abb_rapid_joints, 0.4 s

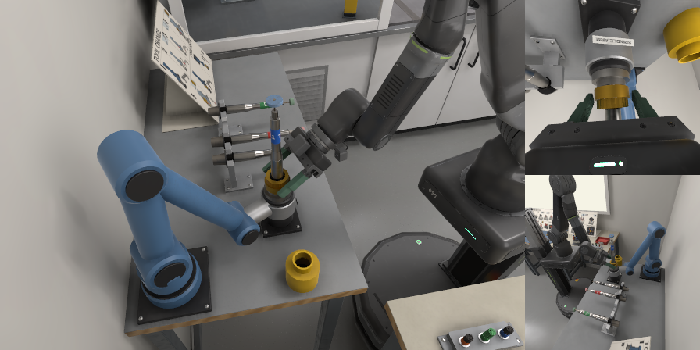R joints 25 42 119 -37 -39 14, 546 -187 158, 82 4 -57, -5 100 0, 70. Torso joints 500. Camera 728 299 758, -20 -64 -75, -93 36 -6
MoveAbsJ [24.6,42.3,119.2,-36.9,-39.2,13.6], vmax, fine, tool0;
g_MoveTo 69.8;
Set_torso [500.0];

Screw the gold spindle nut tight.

MoveAbsJ [40.3,46.6,110.3,-89.4,-51.6,28.4], vmax, fine, tool0;
